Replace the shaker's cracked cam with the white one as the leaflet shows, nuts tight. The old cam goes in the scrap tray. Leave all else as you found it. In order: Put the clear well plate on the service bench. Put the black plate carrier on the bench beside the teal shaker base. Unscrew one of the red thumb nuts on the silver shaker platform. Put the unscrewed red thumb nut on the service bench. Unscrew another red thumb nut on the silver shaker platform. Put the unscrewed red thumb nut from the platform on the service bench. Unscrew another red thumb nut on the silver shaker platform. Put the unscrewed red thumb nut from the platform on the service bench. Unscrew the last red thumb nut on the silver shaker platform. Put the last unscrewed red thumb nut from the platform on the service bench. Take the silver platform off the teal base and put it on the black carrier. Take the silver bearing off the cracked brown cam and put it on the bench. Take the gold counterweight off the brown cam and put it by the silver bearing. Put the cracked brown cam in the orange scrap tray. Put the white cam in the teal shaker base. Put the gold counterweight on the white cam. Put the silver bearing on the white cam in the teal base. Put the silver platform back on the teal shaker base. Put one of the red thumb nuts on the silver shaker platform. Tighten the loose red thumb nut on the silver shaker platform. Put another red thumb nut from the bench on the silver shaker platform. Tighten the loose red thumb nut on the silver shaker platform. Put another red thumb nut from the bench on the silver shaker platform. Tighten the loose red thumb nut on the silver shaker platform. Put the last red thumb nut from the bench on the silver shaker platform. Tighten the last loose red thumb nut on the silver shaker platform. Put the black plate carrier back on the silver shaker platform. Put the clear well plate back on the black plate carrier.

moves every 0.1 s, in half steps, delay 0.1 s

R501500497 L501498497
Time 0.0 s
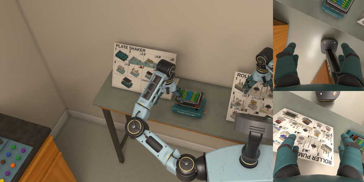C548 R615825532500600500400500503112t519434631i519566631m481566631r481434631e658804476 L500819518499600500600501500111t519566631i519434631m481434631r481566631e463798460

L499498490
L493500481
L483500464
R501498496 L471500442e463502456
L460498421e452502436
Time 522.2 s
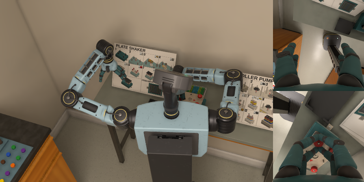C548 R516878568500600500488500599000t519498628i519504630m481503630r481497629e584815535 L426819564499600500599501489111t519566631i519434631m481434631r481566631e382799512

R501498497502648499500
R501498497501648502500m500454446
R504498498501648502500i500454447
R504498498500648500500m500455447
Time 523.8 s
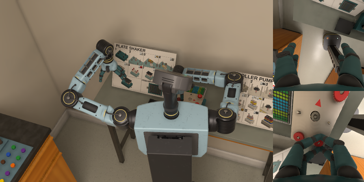C548 R515878567499600500480500402000t520501627i519506632m481506633r481500628e585819534 L426819564499600500599501489111t519566631i519434631m481434631r481566631e382800512

R503500496498648501500
R501500497498648501500
R501500497500648500500
R503500496500640500500
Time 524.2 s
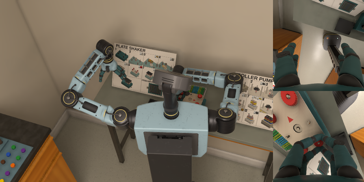C548 R515878568499600500412499452000t520501626i519507632m481506633r481500628e584821534 L426819564499600500599501489111t519566631i519434631m481434631r481566631e382800512

R503500496500600500500
hold
Rr500541454
hold
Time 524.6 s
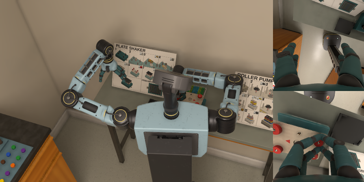C548 R515878568500600500401500515000t520501626i519507632m481506633r481500627e584822533 L426819564499600500599501489111t519566631i519434631m481434631r481566631e382800512

hold
R501498497500496500500t499528477i500452445m500451444r500541455
R501498497500490500500t499520486i500458462m500458460r500533470
R501498497500474500500t499502498i500482487m500481486r500510493
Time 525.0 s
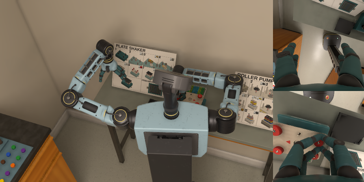C548 R515878568500600500401500514000t520501626i519507632m481506633r481500627e584822533 L426819564499600500599501489111t519566631i519434631m481434631r481566631e382800512

R503500496501454502500t499487504i500503498m500504498r500489503
R501500497501418502500t499486505i500506499m500506499r500487504
R501500497500386500500
R503498496500364500500m500504500r500492503
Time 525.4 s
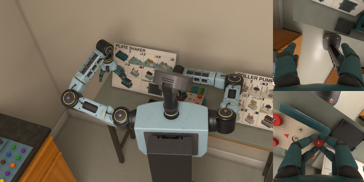C548 R515878568499600500402499482005t519489630i519511631m481511631r481491630e585822533 L426819564499600500599501489111t519566631i519434631m481434631r481566631e382800512

R503498496500356500500r500496501
R501498497500354500500r500499500
R502498499500354500500
R502498499500354500500
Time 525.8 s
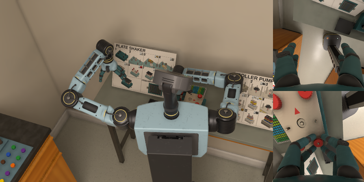C548 R515878567500600499448499415011t519487631i519514631m481513631r481486631e584820534 L426819564499600500599501489111t519566631i519434631m481434631r481566631e382800512

R501498497501354502500
R501500497501354502500
R503500496501354502500
R504498498502354499500
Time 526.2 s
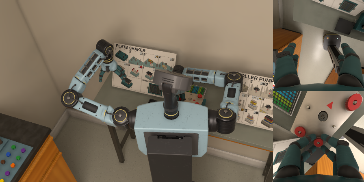C548 R515878567500600499530499405011t519487631i519514631m481514631r481487631e584819534 L426819564499600500599501489111t519566631i519434631m481434631r481566631e382800512

R501498497502354499500
R501498497500354500500
R501500497500354500500
R502500499500354500500
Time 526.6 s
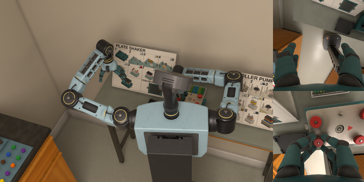C548 R516878567501600499592499461011t519487631i519514631m481514631r481487631e584817534 L426819564499600500599501489111t519566631i519434631m481434631r481566631e382800512

R502498499501354502500
R503498496500354500500
R503498496500354500500
R503500496500354500500
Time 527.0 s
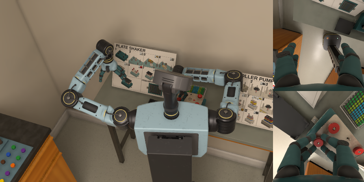C548 R516878567501600500590499544011t519487631i519514631m481514631r481487631e584816535 L426819564499600500599501489111t519566631i519434631m481434631r481566631e382800512

R501500497498354501500
R502500499498354501500e496490502
R502498499500354500500
R502498499501354502500
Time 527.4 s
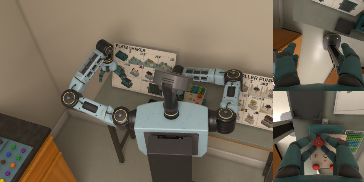C548 R516878568501600500526500597011t519487631i519514631m481514631r481487631e584815535 L426819564499600500599501489111t519566631i519434631m481434631r481566631e382800512

R501498497501354502500
R501498497500354500500
R502498499500362500500
R502500499500400500500
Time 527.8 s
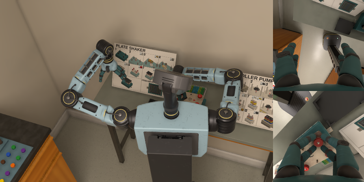C548 R516877569500600501436499577011t519487631i519514631m481514631r481487631e584813535 L426819564499600500599501489111t519566631i519434631m481434631r481566631e382799512

hold
R503500496
hold
hold
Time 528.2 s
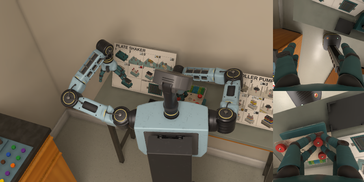C548 R516878569500600501420499560011t519487631i519514631m481514631r481487631e584813535 L426819564499600500599501489111t519566631i519434631m481434631r481566631e382799512

hold
Rt500506500i500495500m500495500r500505500
R501498497
Rt500506500i500495500m500495500r500505500
R501498497500502500500t500505500i500495500m500495500r500505500
R501500497500504500500i500495500m500495500r500505500
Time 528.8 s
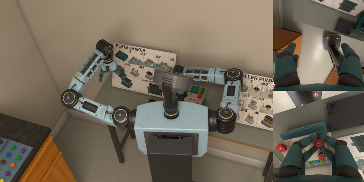C548 R515878569500600500420499560001t519492632i519509631m481509631r481491631e584813535 L426819564499600500599501489111t519566631i519434631m481434631r481566631e382799512

R501500497500508500500t500509496i500488495m500488495r500512495
R501500497500520500500t500524484i500466476m500467476r500534476
R501500497500538500500t500534473i500455456m500455456r500545456
R503498496500574500500t499531477i500457461m500458461r500542461
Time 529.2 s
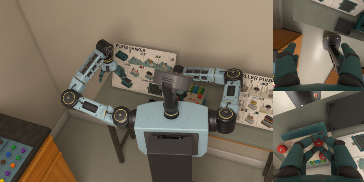C548 R516878568500600500423500564000t519496631i519506631m481505631r481494631e584813535 L426819564499600500599501489111t519566631i519434631m481434631r481566631e382799512

R503498496500610500500t499527481i500461467m500462468r500539467
R503498496500634500500t499528480i500459464m500460465r500540464
R501498497502644499500t500531476i500456457m500457458r500543457
R501498497502646499500t500534472i500454450m500455451r500545451
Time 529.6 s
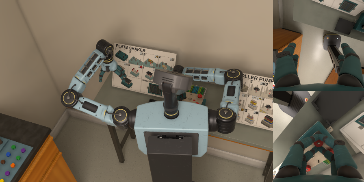C548 R516878568500600500477500597000t519497630i519506631m481504630r481495630e584814535 L426819564499600500599501489111t519566631i519434631m481434631r481566631e382799512

R501498497502648499500t500535470i500453447m500454448r500546447
R501498497501648502500
R501498497501648502500e500500500
R501498497500648500500t499534470
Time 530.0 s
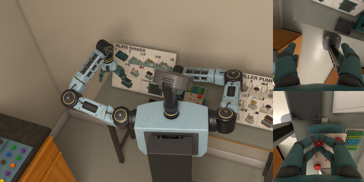C548 R516878568501600500550499586000t519497630i519506631m481504630r481496630e584815535 L426819564499600500599501489111t519566631i519434631m481434631r481566631e382799512

R501498497500648500500
R501498497500648500500
R501498497500646500500
R501498497500646500500
